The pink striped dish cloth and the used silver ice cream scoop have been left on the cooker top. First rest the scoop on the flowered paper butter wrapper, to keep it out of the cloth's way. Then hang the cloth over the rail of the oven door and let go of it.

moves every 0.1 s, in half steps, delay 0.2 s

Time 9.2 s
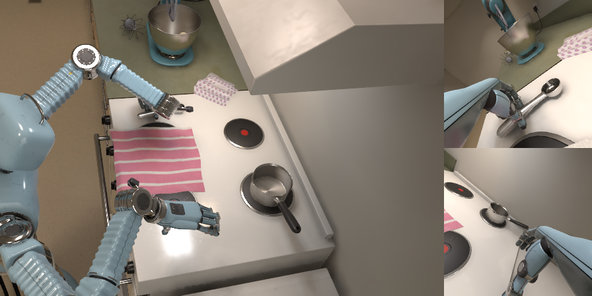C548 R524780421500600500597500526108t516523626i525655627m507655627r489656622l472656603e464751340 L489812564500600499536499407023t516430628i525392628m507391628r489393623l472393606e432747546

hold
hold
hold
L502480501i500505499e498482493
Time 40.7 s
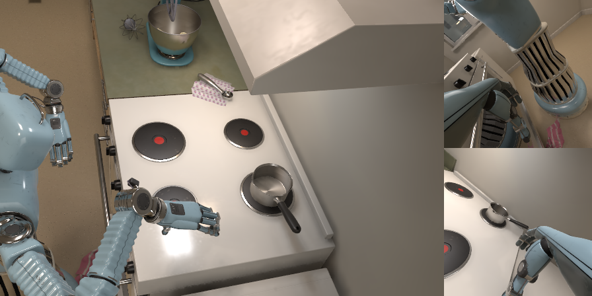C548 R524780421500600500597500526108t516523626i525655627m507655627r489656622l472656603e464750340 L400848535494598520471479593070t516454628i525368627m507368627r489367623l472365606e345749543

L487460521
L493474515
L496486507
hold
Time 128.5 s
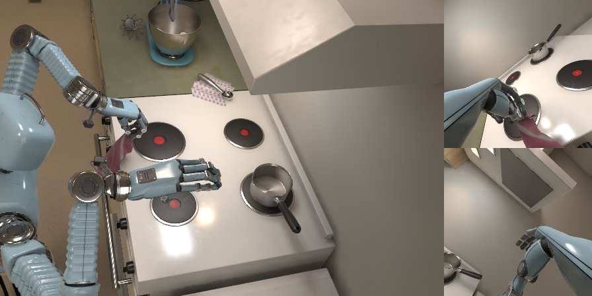C548 R518720412551585513582447523108t516523626i525655627m507655627r489656622l472656603e462750339 L472785508495600498405495468000t514416625i525409628m506406628r489410623l472407607e387742554

L487516500499510502500
L489514501499510502500
L490512499499510502500
L490512499500512500500
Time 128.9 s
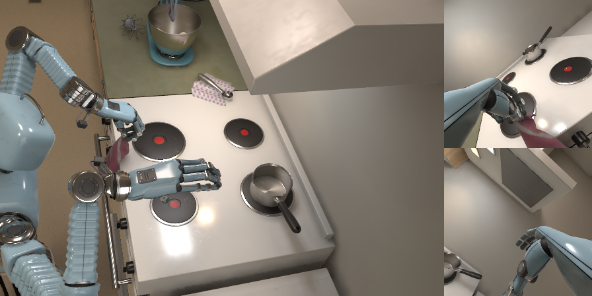C548 R518720412551585513582447523108t516523626i525655627m507655627r489656622l472656603e462750339 L469789508494600498403494476000t514416625i525409628m506406628r489410623l472407607e383746556

L490514499500512500500
L490514499500510503500
L490512499500510503500
L490512499499510502500
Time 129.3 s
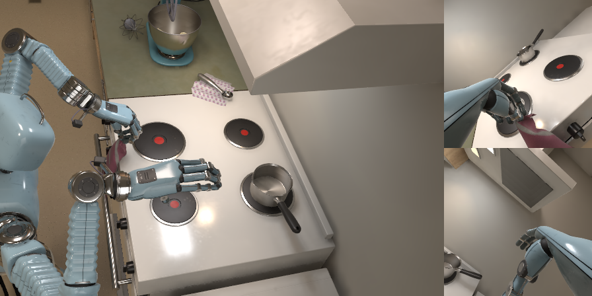C548 R518720412551585513582447523108t516523626i525655627m507655627r489656622l472656603e462750339 L467792508494600499401494484000t514416625i525409628m506406628r489410623l472407607e379749557

L490512499499510502500
L490512499499512502500
L491512498500512500500
L493512499502510501500
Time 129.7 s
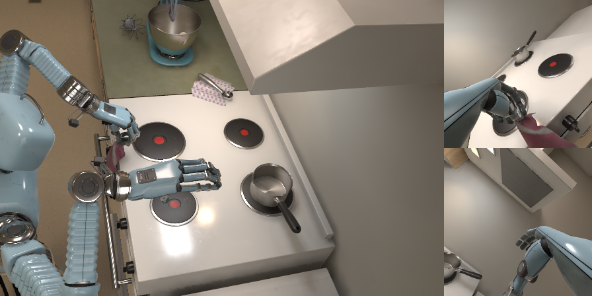C548 R518720412551585513582447523108t516523626i525655627m507655627r489656622l472656603e462750339 L465794508492600499401492492000t514416625i525409628m506406628r489410623l472407607e376752558

L493510499500510503500
L494510500499510502500
L494510500500510500500e484504500
L496510499500512500500
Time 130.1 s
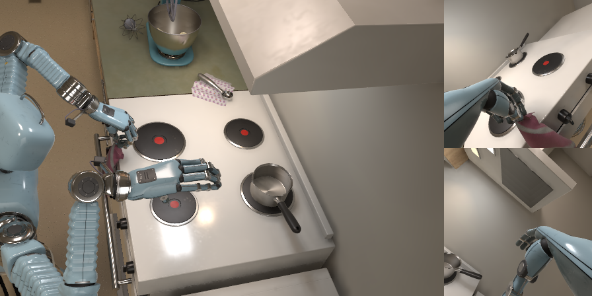C548 R518720412551585513582447523108t516523626i525655627m507655627r489656622l472656603e462750339 L463797507491600500400491500000t514416625i525409628m506406628r489410623l472407607e373754558

L496508499499512502500
L496508499500510503500
L496510499502510501500
L496510499500510500500
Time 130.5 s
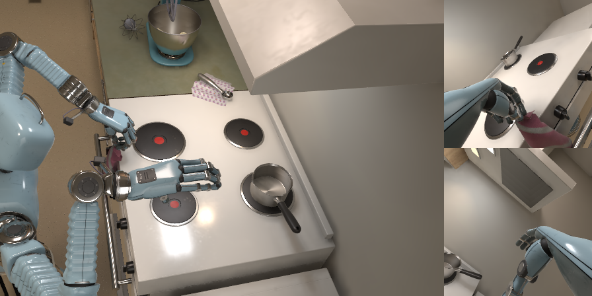C548 R518720412551585513582447523108t516523626i525655627m507655627r489656622l472656603e462750338 L463799507490600500401490509000t514416625i525409628m506406628r489410623l472407607e370755558

L496508499500512500500
L494508500500512500500
L496508499499510502500
L496508499500510503500
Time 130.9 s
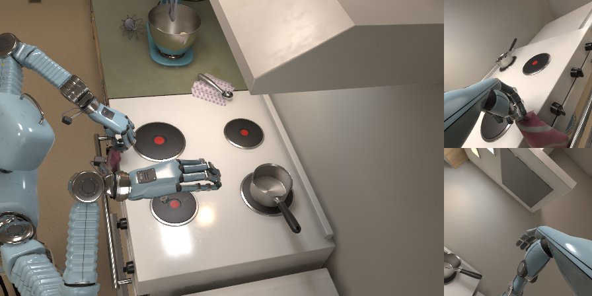C548 R518720412551585513582447523108t516523626i525655627m507655627r489656622l472656603e462750338 L462801507490599502402490517000t514416625i525409628m506406628r489410623l472407607e368757558

L496510499502510501500
L496510499500510500500
L496508499500510500500
L497506500500510500500
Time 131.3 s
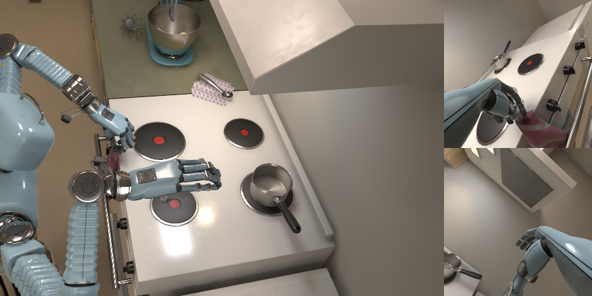C548 R518720412551585513582447523108t516523626i525655627m507655627r489656622l472656603e462750338 L461804507489599503404488525000t514416625i525409628m506406628r489410623l472407607e367758558

L497506500499508502500
L497504500499506502500
hold
hold
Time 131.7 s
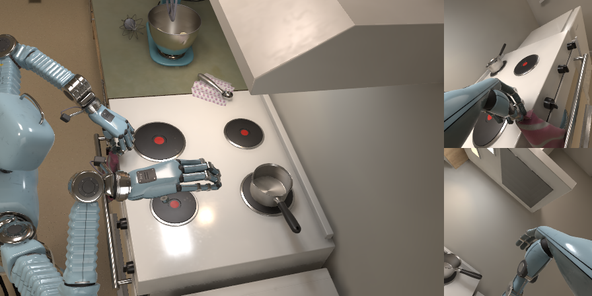C548 R518720412551585513582447523108t516523626i525655627m507655627r489656622l472656603e462750338 L460805507489599503406488531000t514416625i525409628m506406628r489410623l472407607e366758558

hold
hold
hold
hold
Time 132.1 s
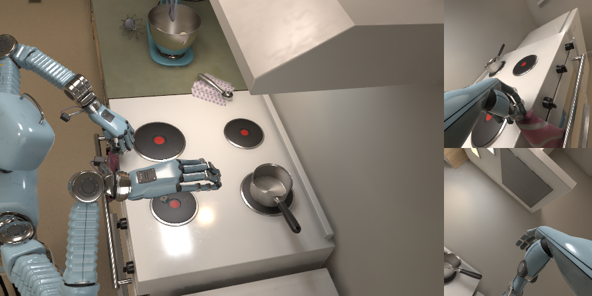C548 R518720412551585513582447523108t516523626i525655627m507655627r489656622l472656603e462750338 L460805507488599503406488533000t514416625i525409628m506406628r489410623l472407607e366758558

hold
hold
hold
hold
